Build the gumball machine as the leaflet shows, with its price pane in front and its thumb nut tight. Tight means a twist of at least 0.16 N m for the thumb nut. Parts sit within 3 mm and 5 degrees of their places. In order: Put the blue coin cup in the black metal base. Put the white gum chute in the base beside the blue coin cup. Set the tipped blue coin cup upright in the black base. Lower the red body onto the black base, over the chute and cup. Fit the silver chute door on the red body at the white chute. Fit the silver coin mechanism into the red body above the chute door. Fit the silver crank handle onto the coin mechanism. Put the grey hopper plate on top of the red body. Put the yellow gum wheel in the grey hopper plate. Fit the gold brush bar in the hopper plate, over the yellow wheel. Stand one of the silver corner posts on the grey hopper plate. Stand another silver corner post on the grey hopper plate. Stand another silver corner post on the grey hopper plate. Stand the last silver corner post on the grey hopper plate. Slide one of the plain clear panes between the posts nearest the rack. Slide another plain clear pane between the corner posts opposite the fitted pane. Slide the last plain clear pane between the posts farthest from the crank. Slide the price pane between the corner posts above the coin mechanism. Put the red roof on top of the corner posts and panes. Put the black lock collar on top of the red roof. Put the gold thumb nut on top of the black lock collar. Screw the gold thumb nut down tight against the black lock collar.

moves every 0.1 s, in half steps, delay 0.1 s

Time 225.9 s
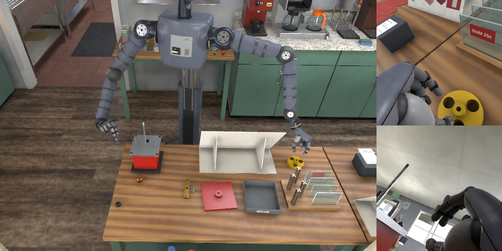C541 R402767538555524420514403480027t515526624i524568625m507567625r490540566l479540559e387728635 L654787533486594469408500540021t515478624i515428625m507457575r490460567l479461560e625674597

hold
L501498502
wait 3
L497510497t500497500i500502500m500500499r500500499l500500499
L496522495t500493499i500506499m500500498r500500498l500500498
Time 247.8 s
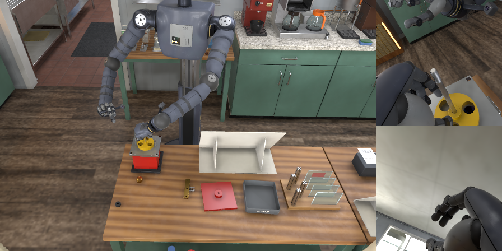C541 R408724527543505410503400495027t515526624i524568625m507567625r490540566l479540559e386710640 L444749523499594534599505490019t514477625i515430626m506457574r490460566l479461560e524686553

R500484500e506476495 L501482502e493472503
hold
hold
L499500498
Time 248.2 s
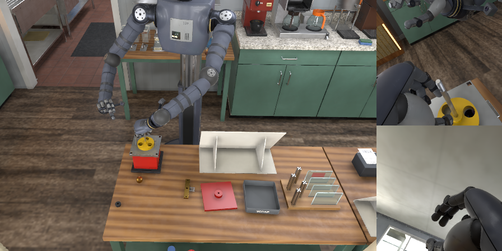C541 R408721527543505410502400495027t515526624i524568625m507567625r490540566l479540559e387707639 L445746523499594534599505490018t515476624i515430626m506457574r490460566l479461560e523682554

R500498500
hold
R501498502 L502484499
L502464493
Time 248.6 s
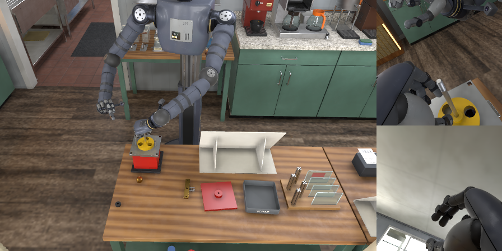C541 R408721527543505410502400495027t515526624i524568625m507567625r490540566l479540559e386707639 L444745523499594534599505490018t515476624i515430626m506457574r490460566l479461560e524682553

L509442480497498500500
L515426467494494499500
L530426461490488500500
L547434460487484500500
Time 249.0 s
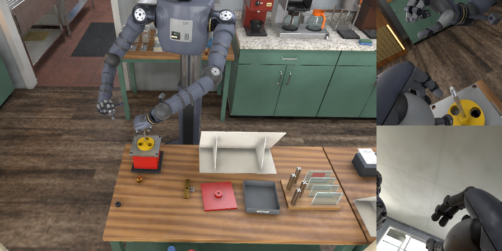C541 R407721527543505410502400495027t515526624i524568625m507567625r490540566l479540559e386707639 L447732517498595530600504493018t515476624i515430626m506457574r490460566l479461560e533677549

L564448459486482501500
L572458455486480501500e588484488
L576472454486478501500
L576480454484476500500
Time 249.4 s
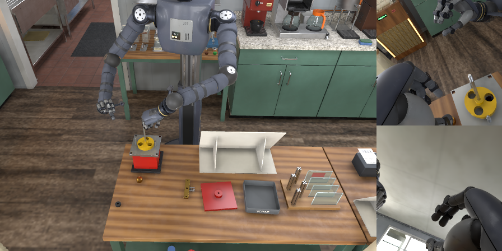C541 R408720527543505410502400495027t515526624i524568625m507567625r490540566l479540559e386707639 L461721507494598518600505507018t515476624i515430626m506457574r490460566l479461560e552674546

L576488457486474498500
L576490460486472498500
L580492462486470498500e575488514
L582494462487472500500
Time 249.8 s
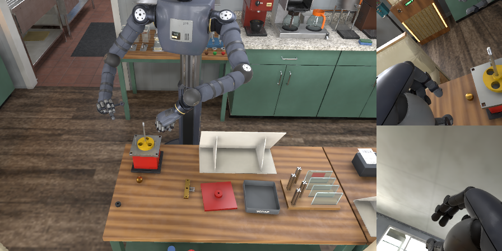C541 R408721527543505410502400495027t515526624i524568625m507567625r490540566l479540559e386707639 L478718497492600506596506527018t515476624i515430626m506457574r490460566l479461560e569673549

L573494467487478500500
L557496475492482499500
L533498487496490498500
L512500496
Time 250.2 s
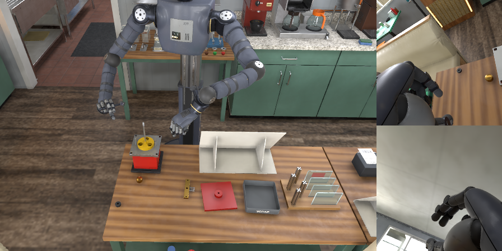C541 R408720527543505410503400495027t515526624i524568625m507567625r490540566l479540559e386707639 L492717490492600496591509542018t515476624i515430626m506457574r490460566l479461560e579671552

L502500499500500500500
hold
hold
Lt500502501i500497501m500500502
